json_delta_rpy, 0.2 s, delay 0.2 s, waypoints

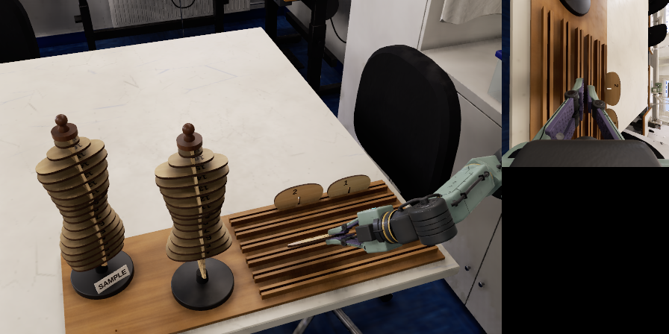R 337 502 119, 34 67 -65, 60 38 70, 4. Base. Camera -487 493 950, 76 18 -62, 23 -97 0

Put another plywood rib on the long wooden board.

{"arm": {"position": {"x": 86.7, "y": -42.1, "z": 6.5}, "rotation": {"roll": -9.5, "pitch": 14.2, "yaw": -1.5}, "grip": 0.00}, "base": {"forward": 0.1, "left": 0.0, "turn_left": 0.0}}
